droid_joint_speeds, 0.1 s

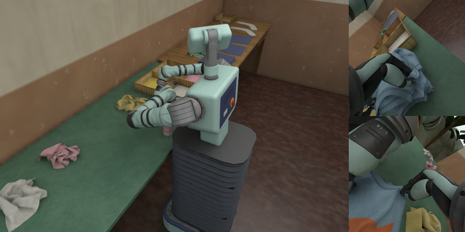R joints 42 57 -41 113 108 -76 -14, 414 -147 113, 0 0 -100, 8 100 0, 0, tips 10 36 103, 17 34 102, 4 46 108. L joints 67 11 -76 101 65 -70 43, 308 -175 79, 0 0 -100, -19 98 0, 11, tips 13 -26 104, 17 -48 106, 3 -52 105. Torso joints 258. Base. Camera -301 994 1016, 37 -71 -60, -88 -48 2

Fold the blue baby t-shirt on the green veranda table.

[0.00, 0.00, 0.00, 0.00, 0.00, 0.00, 0.00, 1.00, 0.000, 0.000, 0.000, 0.000, 0.000, 0.000, 0.000, 0.000, 0.000, 0.00, 0.00, 0.00, 0.00, 0.00, 0.00, 0.00, 1.00, 0.000, 0.000, 0.000, 0.000, 0.018, -0.003, 0.000, 0.010, 0.001, 0.000, 0.000, 0.000, 0.00]
